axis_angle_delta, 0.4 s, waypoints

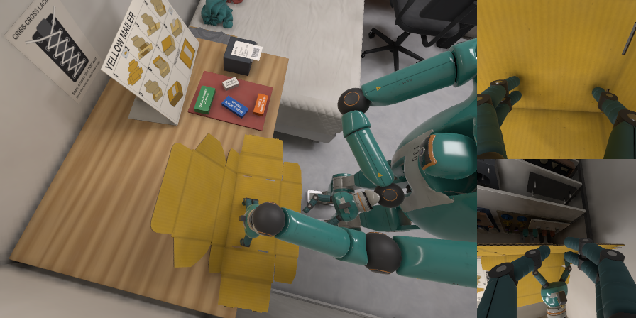R 400 119 16, 80 23 -56, -26 96 2, 19, tips 0 -17 144, 12 19 145, -12 19 145. L 610 150 19, 14 -3 -99, 11 99 -2, 102, tips 0 60 145, 12 -59 146, -12 -59 146. Base. Camera 666 201 741, -3 -35 -94, -100 -4 5

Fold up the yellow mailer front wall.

right position: 3.5 1.2 -3.7; rotation: -0.85 -0.20 0.49 1.1; gripper: 2.6; thumb: 0.0 -0.5 0.2; index: 0.0 0.2 0.1; middle: 0.0 0.2 0.1
left position: 0.0 0.1 -1.4; rotation: -0.28 0.96 0.00 0.5; gripper: 10.2; thumb: 0.0 0.0 0.0; index: 0.0 0.0 0.1; middle: 0.0 0.0 0.0
base: 0.0 0.0 0.0
